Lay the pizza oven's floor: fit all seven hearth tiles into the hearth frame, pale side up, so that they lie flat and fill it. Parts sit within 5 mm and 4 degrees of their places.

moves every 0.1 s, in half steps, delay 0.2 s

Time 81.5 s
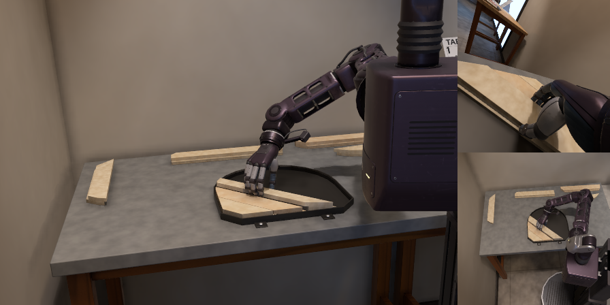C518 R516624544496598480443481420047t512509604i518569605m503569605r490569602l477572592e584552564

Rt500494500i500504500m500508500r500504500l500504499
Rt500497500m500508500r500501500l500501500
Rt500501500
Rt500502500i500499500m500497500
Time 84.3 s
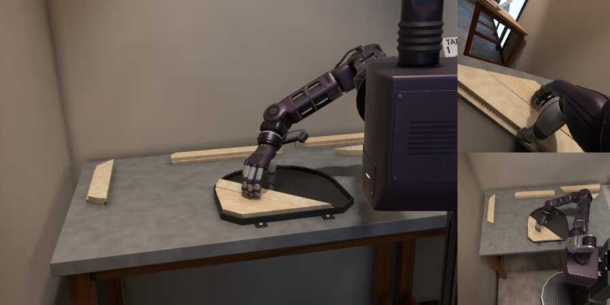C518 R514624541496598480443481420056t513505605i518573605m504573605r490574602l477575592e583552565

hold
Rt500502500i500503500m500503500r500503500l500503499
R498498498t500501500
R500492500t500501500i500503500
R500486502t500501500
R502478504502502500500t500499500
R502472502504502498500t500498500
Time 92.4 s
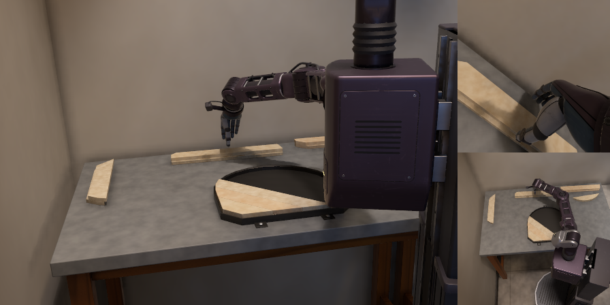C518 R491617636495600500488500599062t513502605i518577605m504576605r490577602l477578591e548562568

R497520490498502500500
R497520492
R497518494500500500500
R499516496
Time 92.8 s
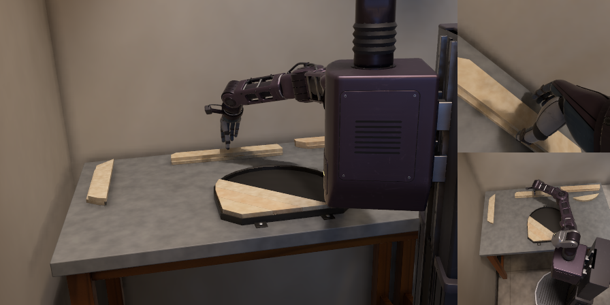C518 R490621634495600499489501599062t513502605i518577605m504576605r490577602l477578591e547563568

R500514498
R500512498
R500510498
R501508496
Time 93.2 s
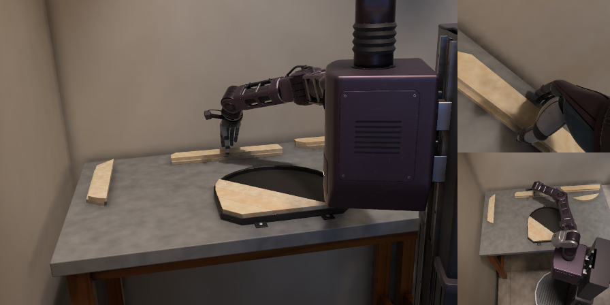C518 R490624634495600499489500599062t513502605i518577605m504576605r490577602l477578591e546565567

R501504496
hold
hold
hold
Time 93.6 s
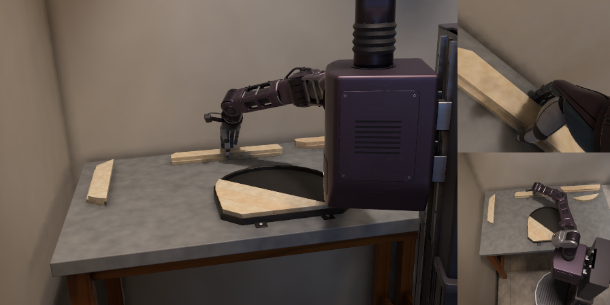C518 R490626634495600499489500599062t513502605i518577605m504576605r490577602l477578591e546565567

R500500500
hold
hold
hold
hold
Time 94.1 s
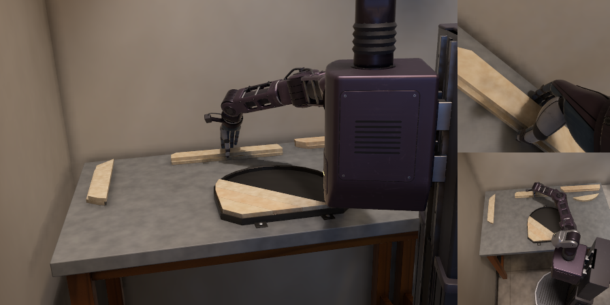C518 R490626635495600499489500599062t513502605i518577605m504576605r490577602l477578591e545565567

hold
R502498498
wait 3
Rt500505500i500496500m500495500r500495500l500495501
hold
Ri500496500m500495500r500495500l500493501
Rt500504500i500496500m500495500r500495500l500495500
Rt500504500i500495500m500495500r500495500l500495500
Rt500504500m500495500r500495500l500496500
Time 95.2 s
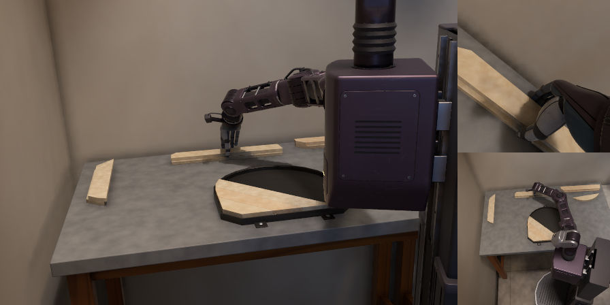C518 R490626635495600499489500599052t513507605i518572605m504571605r490571602l477571592e545565567

Rt500504500i500495500m499500500r500501500l500495500
Rt500506500i500497500m500498500r500499500l500498500
Rt501521497i500490499m500494499r500497500
R501498496t503533491i499483497m500489497r500495499
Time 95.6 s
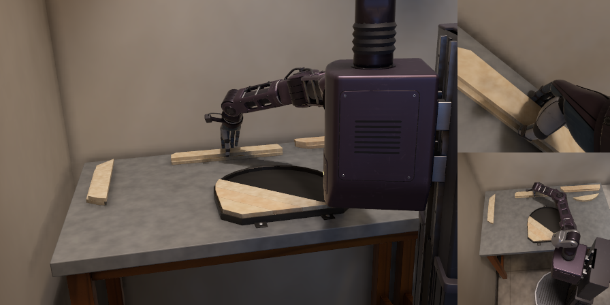C518 R490626635495600499489500599046t513510605i518569606m503569606r490569602l477565592e545565567

Rt503536489i499480496m500488497r500494499
Rt503536488i499478496m500486497l500498500
hold
Rl500498500
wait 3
R501496496
R501490496
R501484496
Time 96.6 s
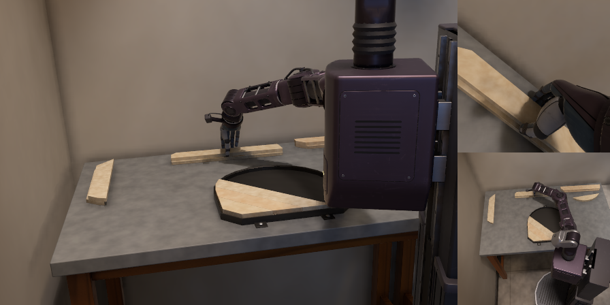C518 R490626635495600499489500599043t513512605i517568606m503569606r489569602l477563592e546565567

R502474498
R501462496
R501454496
R501444496
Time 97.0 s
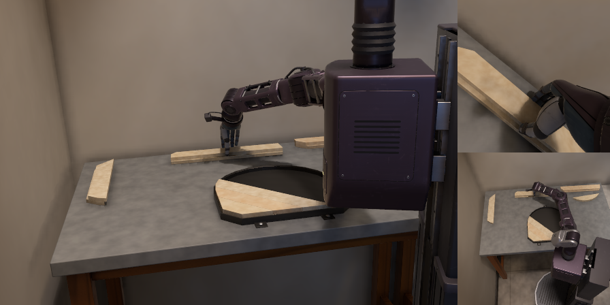C518 R490624635495600499489500599043t514512605i517568606m503568606r489568602l477563592e547564568

R503446494500494500500
R508452487500490500500
R511464478500484502500
R514470470498478502500t501536487i500478495r501495500
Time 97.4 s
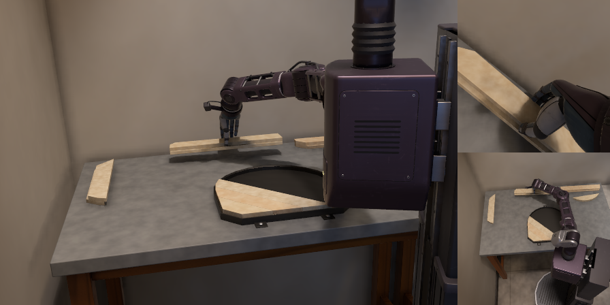C518 R491615634495600499487500599043t514512605i517568606m503568606r489568602l477563592e550560568

R516480464498472500500
R517484458498468500500
R519490455498466502500
R521492455498466502500
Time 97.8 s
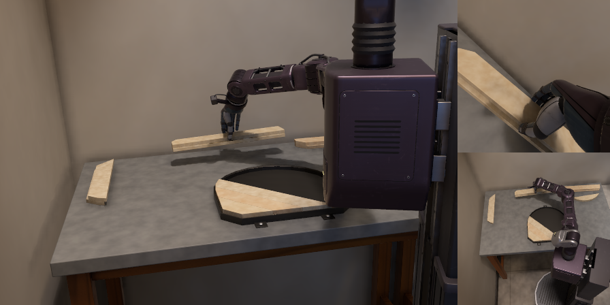C518 R493611629495600498471501596043t514512604i517568606m503568606r490568602l477563592e561556569

R519494455500466502500t500537488r500494499
R518494453500464502500
R516494454498464502500
R517492456498464502500
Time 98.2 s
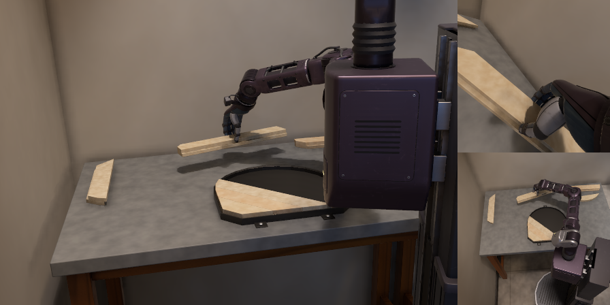C518 R496611620494600497449500586043t513512604i517568605m503568606r490568602l477563592e570552568

R517492456498466502500
R519492455498464502500
R517494456498464502500
R519494455499464504500
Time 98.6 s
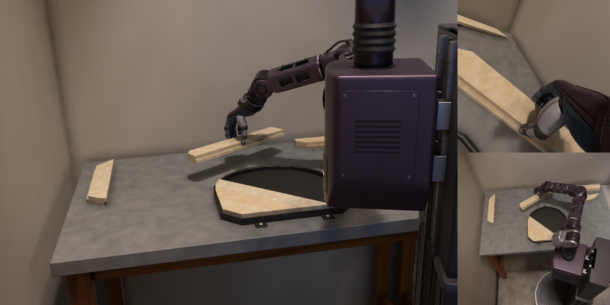C518 R500611611494600494429500571043t512512604i517567605m503568606r489568602l477563592e577547567

R519494455499466504500
R519492455501466504500
R517492456500464502500
R517492456498464502500
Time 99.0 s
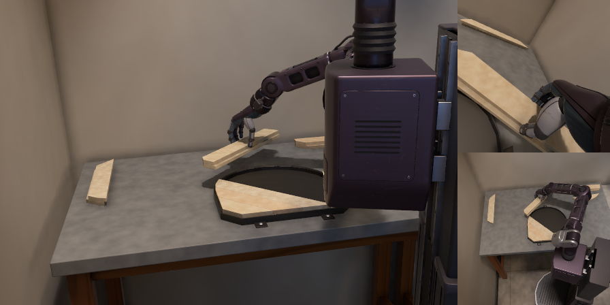C518 R503611603493599492414498551043t512512604i517567605m503568606r489568602l477563592e583544565

R517492456499464504500
R517492458499466504500
R519494457499464504500
R519494457501464504500
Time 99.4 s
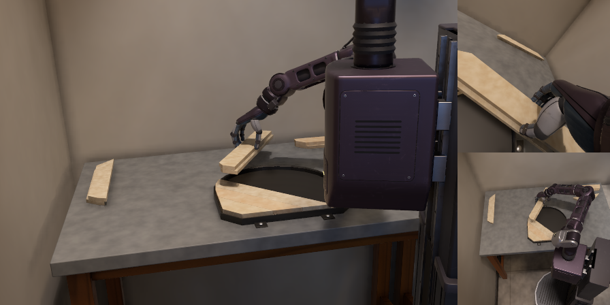C518 R507611594493599490404496528043t512511604i517567605m503568606r489568602l477563592e588544563

R519494455501464504500
R519492455500466502500
R519492455498466502500
R517494456499464504500
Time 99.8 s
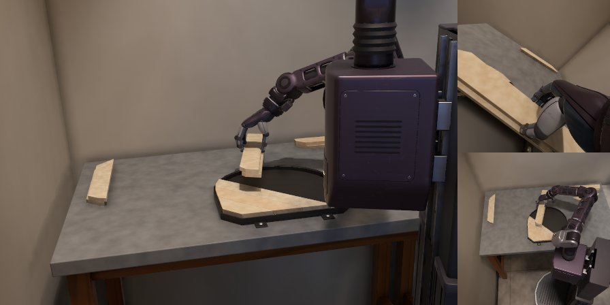C518 R511610586493599489400493504043t511511604i517567605m503568606r489568602l477563592e592546561

R517494458499464504500
R519494457501466504500
R521494455501466504500e513516494
R518492453499464506500t504537488i500480496m501487497
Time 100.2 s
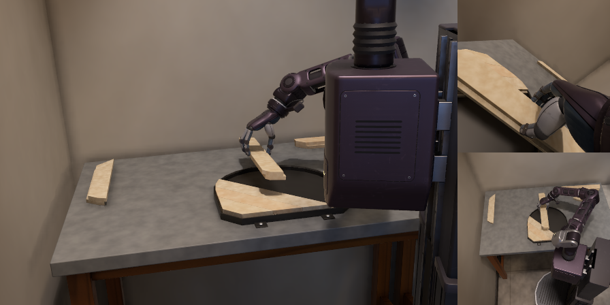C518 R514610578493599486403490480043t511511604i517567605m503568606r489568602l477563592e595548560

R519492455499464506500
R519494455499464504500
R516494454501466504500
R514494454501466506500
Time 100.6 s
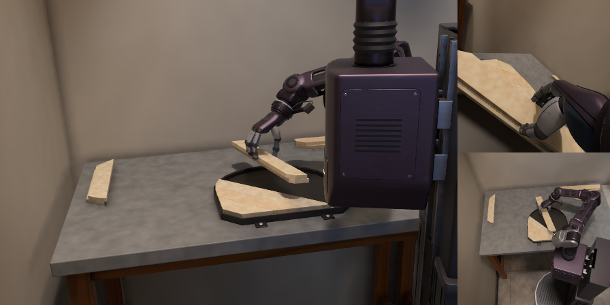C518 R518610569492598484411486457043t512511605i517567605m503567606r489568602l477563592e597550559

R516492454501466506500
R517492458499466506500
R515496462499468506500
R512500464499472504500
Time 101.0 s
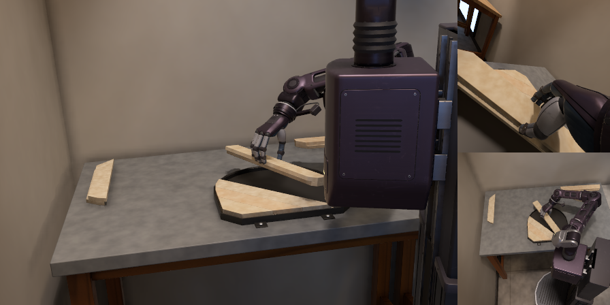C518 R522609560492598483424483437043t513511605i517567605m503567606r489567602l477563592e598551558

R510506470501478504500
R507510477500482502500
R504516485500488502500
R503518492
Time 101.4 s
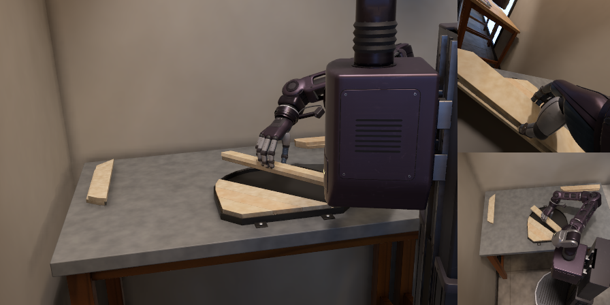C518 R524611553492598481438480424043t513511605i517567605m503567606r489567602l477563592e598551558

R501516496500498500500
R499512496
R498506496
R498502498t501538488
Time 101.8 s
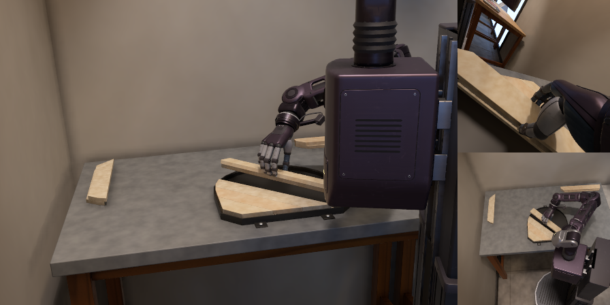C518 R525615552492598481441480422043t513511605i517567605m503567606r489567602l477563592e596552559

hold
hold
hold
hold
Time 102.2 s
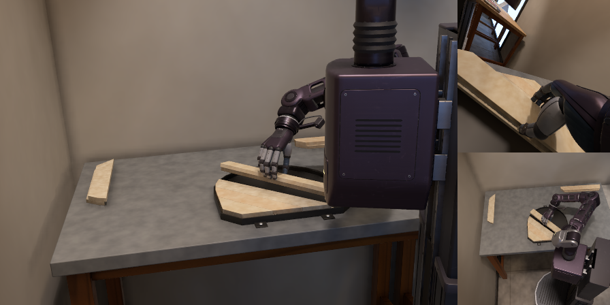C518 R525617552493598481441480421043t512511605i517567605m503567606r489567602l477563592e596552559

hold
hold
R498496498
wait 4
R500498498
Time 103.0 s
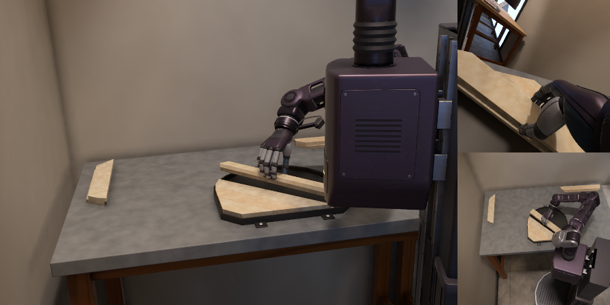C518 R525617552493598481441480422043t512511605i517567605m503567606r489567602l477563592e596552559

R500500498500498500500
R499504496500498498500
R499504496500498498500
R501506496500498498500
R502506498500498498500
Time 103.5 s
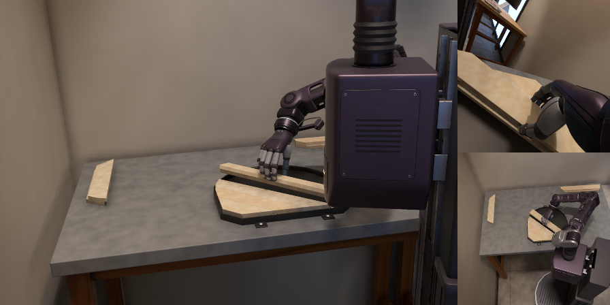C518 R525618552494598480442480421043t512511605i517567605m503567606r489567602l477563592e595552560

R500506498500498498500
R500506498
R500504498
R500504498
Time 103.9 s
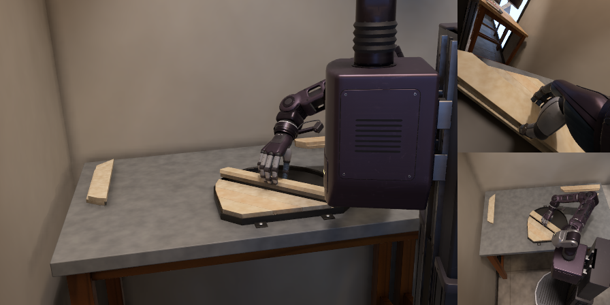C518 R525621552495598480443480420043t512511605i517567605m503567606r489567602l477563592e593553561

R498502498
R498502496
R499502496
R500502498
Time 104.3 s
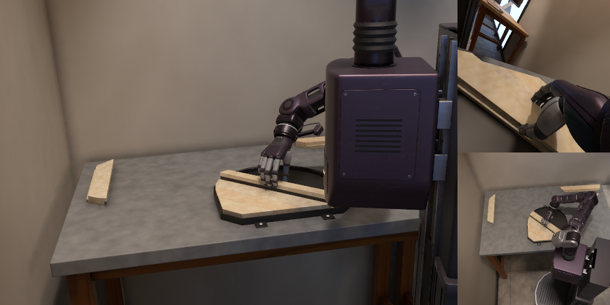C518 R525622552495598480443480420043t512511605i517567605m503567606r489567602l477563592e592553561

R500500498t503538488
R500498498
R500498498
R500498498
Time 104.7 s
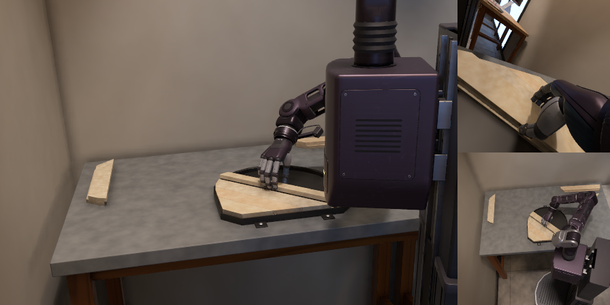C518 R525623551495598480443480420043t512511605i517567605m503567606r489567602l477563592e592553561

hold
R500498498
hold
hold
R500494498
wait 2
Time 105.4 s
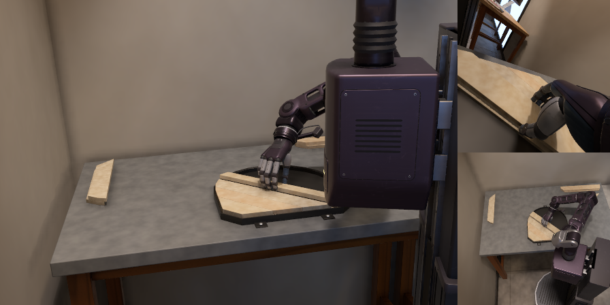C518 R525623551495598480443481420043t512511605i517567605m503567606r489567602l477563592e592553561

hold
R500500498t502524495i500488498m501492498r500497500
Rt500504500i500498500m500499500r500499500
Rt500498500i500502500m500502500r500502500l500502500
Rt500496500i500504500m500504500r500504500l500504500
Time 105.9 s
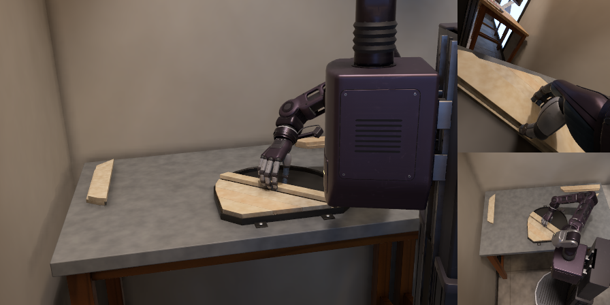C518 R525624551495598480443481420044t512511605i518567605m504568606r489568602l477563592e592553561

Rt500491499i500507500m500507500r500508500l500509500
Rt500493500i500505500m500504500r500505500l501508500
Rt500497500i500502500r500502500
Rt500501500
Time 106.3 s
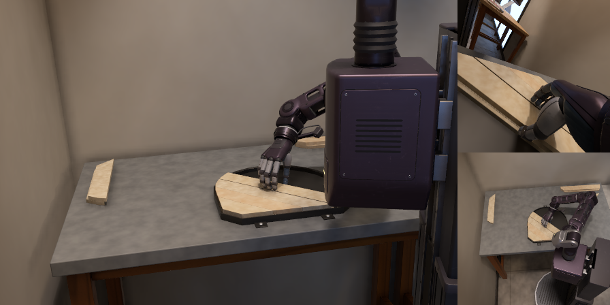C518 R525623551495598480443480420056t512504604i518573606m504573606r489574602l476570592e592553561

Rt500503500
Rl500501500
hold
Rl500501500
Rl500501500
hold
R498500496
hold
R497500494
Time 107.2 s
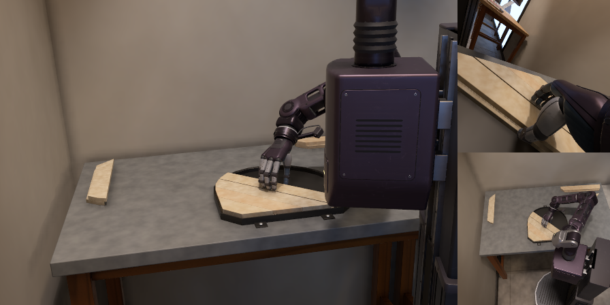C518 R525624551495598480443480420056t512505604i518574606m504574606r489574602l477575592e592553561

R495500493
R493500491
hold
R495500495
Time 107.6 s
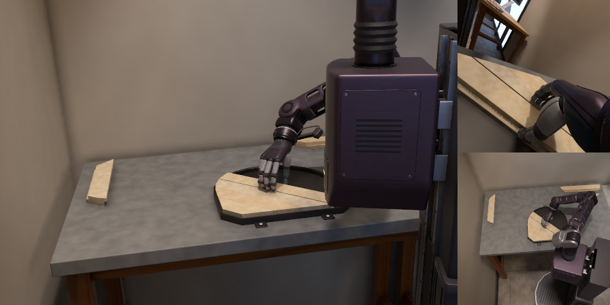C518 R524624550495598480443481420056t512505604i518574606m504574606r489574602l477575592e591553562

R495498495
hold
R497500494t501503500
hold
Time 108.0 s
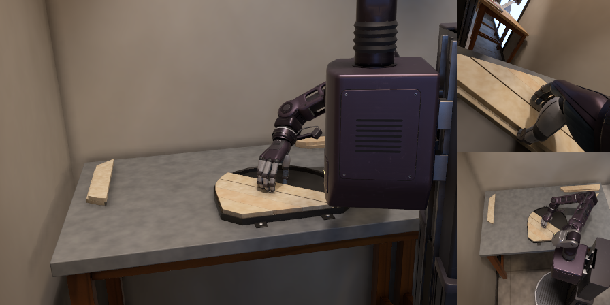C518 R524624550495598480443481420058t512503604i518574606m504574606r489574602l477575592e591553562

R498500496
Rt501505501
Rt501506501
hold
Rt501507500
R498498496t501508500
hold
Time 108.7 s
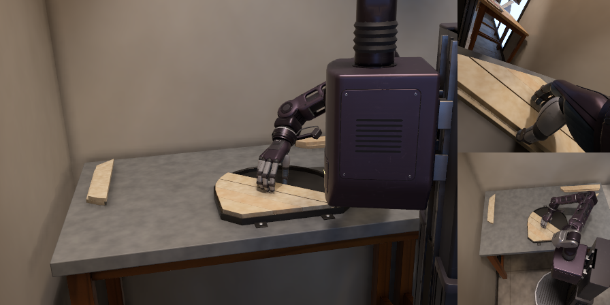C518 R524624550495598480443481420058t513503605i518574606m504574606r489574602l477575592e591553562

R497498494t500507500
R495496495
R495496495
R495498493t500507500
hold
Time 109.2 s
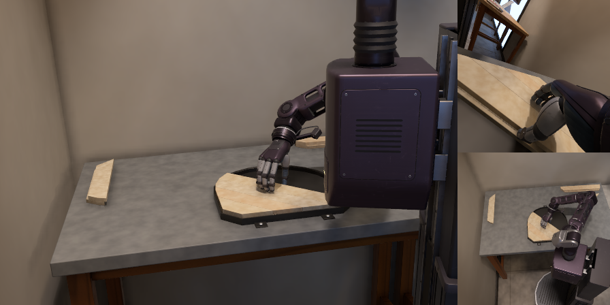C518 R523623549495598480443481420057t513504604i518574606m504574606r489574602l477575592e591553562

R495498493t500508500
R495498493t500509500
hold
Rt501511500
hold
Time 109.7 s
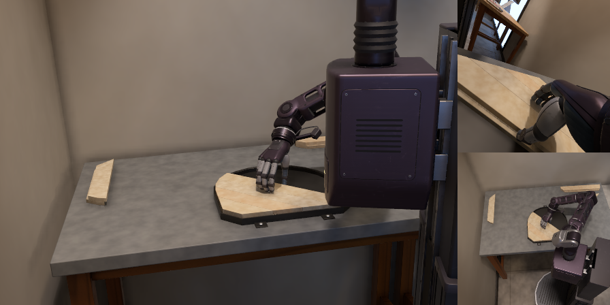C518 R523623549495598480443481420059t512503604i518574606m504574606r489575602l477576592e591553562

Rt501512500
Rt501513500
Rt501510501i500503500m500503500r500503500l500503499
hold
R497496494t501509501
R498492496
R500486498
R498478498502500500500
R498470498504500498500t501509500
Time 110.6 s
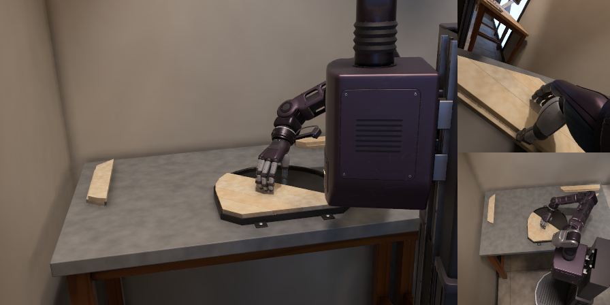C518 R523622549495598480443481420061t513503605i518576606m503576606r489577602l477578591e592553561

R498462498512500497500t500503500
R496458497516500496500t499494500
R495456493522500495500t499492500
R495460493521500493500
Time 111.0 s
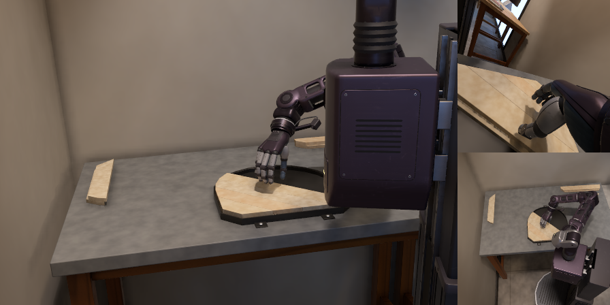C518 R523615549497599487443487419055t513509605i518577606m503576606r489577602l477578591e594551560

R497468492518500496500
R497480494512500497500
R498490496t500499500
hold
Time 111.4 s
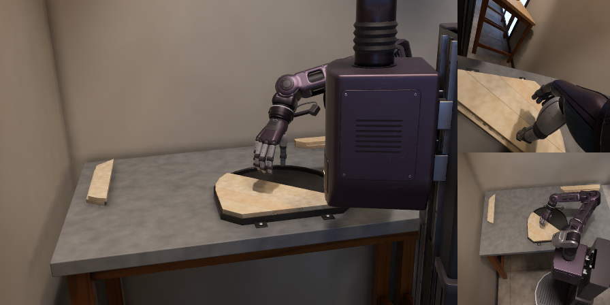C518 R523609548500600499442499418061t512503605i518577606m503576606r489577602l477578591e596548559

R498498498502500500500
hold
hold
B498499499
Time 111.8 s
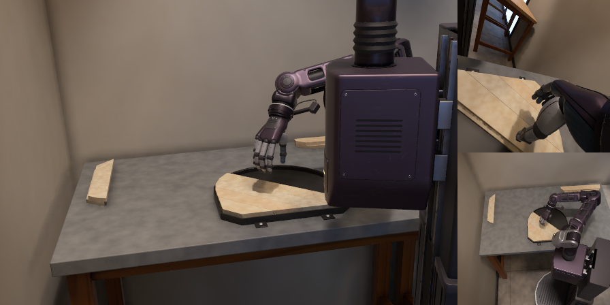C518 R523608548500600500442500418061t512502605i518577606m503576606r489577602l477578591e596548559

B490495497
B476489493
B462482488
B452477485
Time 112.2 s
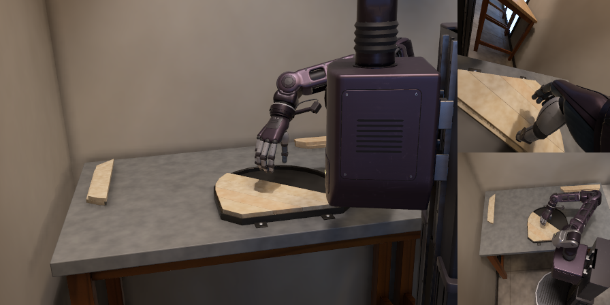C518 R527609549501600501442501419061t512502605i518577606m503576606r489577602l477578591e602548560

B447475483
B445475483
B448476483
B455478486
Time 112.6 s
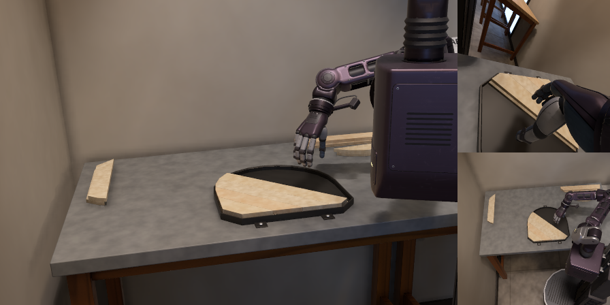C518 R556609557500600500438500422061t512502605i518577606m503576606r489577602l477578591e630548563

B466484489
B479490493
hold
hold
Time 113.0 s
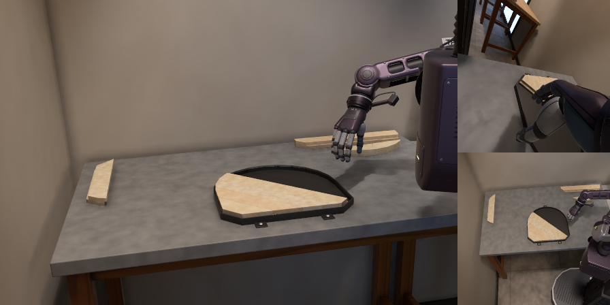C518 R577608561500600500435500424061t512502605i518577606m503576606r489577602l477578591e650548565

hold
hold
hold
hold
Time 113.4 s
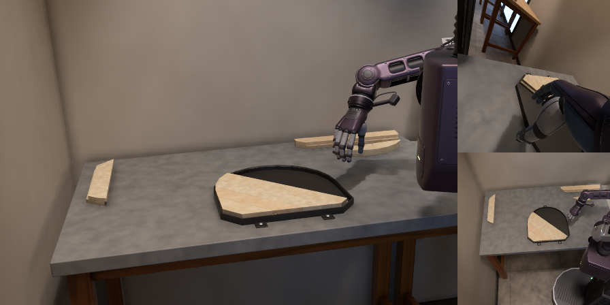C518 R575608561500600500435500424061t512502605i518577606m503576606r489577602l477578591e650548565

hold
hold
R498500502500502500500
R501500506500506500500t501510500i500494500m500497499
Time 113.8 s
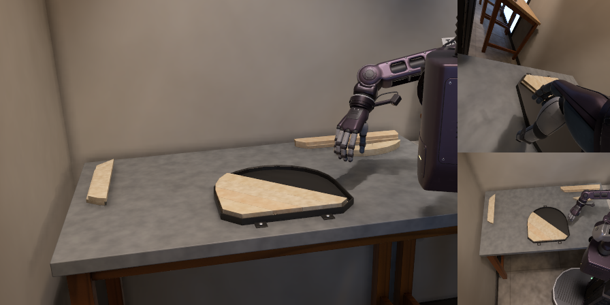C518 R575608561500600500435500424061t512502605i518577606m503576606r489577602l477578591e650548565

R502500516500512500500t500503500i500498500m500499499
R505500522500518500500t501515499i500492500m500495499
R506500531500524500500t500495499i500503500m500502500
R507500539500528500500
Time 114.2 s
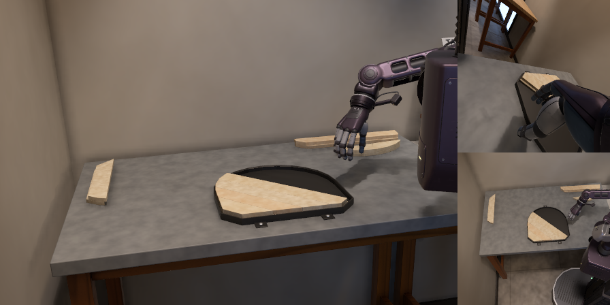C518 R576609564500600500428500430047t513512605i518571606m504573605r489577602l477578591e651548564

R506500548500534502500
R509500553500538502500
R511500555500538500500
R511500555500538500500
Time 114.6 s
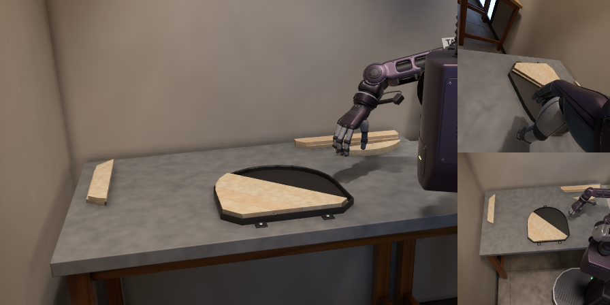C518 R578609573499600500415499447060t513503604i518576606m503576605r489577602l477578591e654547562

R509500555500538500500
R509500553500538500500
R507498554502538500500
R507498554502540502500
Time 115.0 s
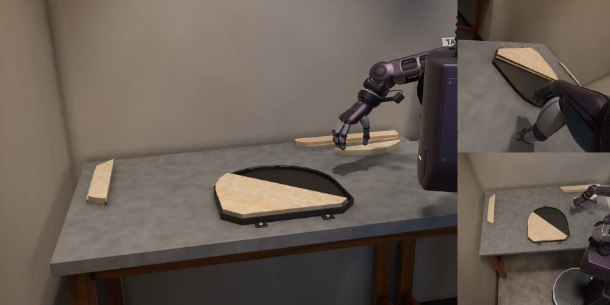C518 R580609585499600499404499471060t513503604i518576606m503576605r489577602l477578591e655546561

R509498551500538502500
R511500551500538502500
R509498551500538500500
R507498552500538500500
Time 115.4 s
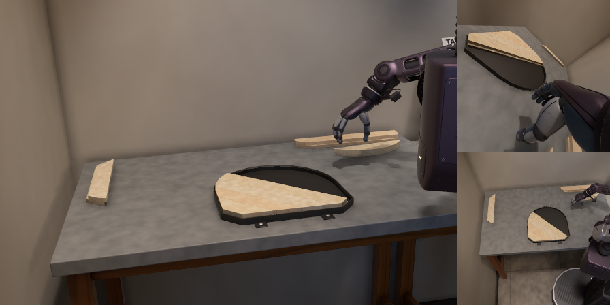C518 R582609596498600500400498497060t513503604i518576606m503576605r489577602l477578591e656545560

R509500551500538500500
R511500553500538500500
R511500551500538500500
R509500551500538502500
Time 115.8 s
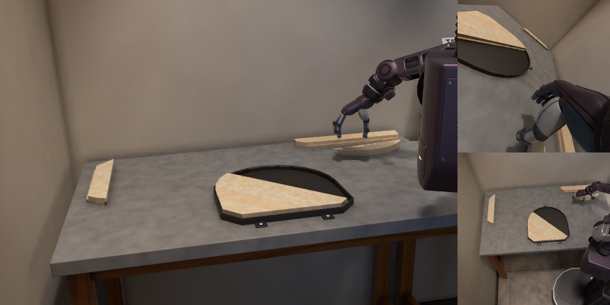C518 R584609607498600499403498524060t513503604i518576606m503576605r489577602l477578591e654543561

R507498552500538502500
R507496552500538500500
R509498551500538500500
R511500553500540500500
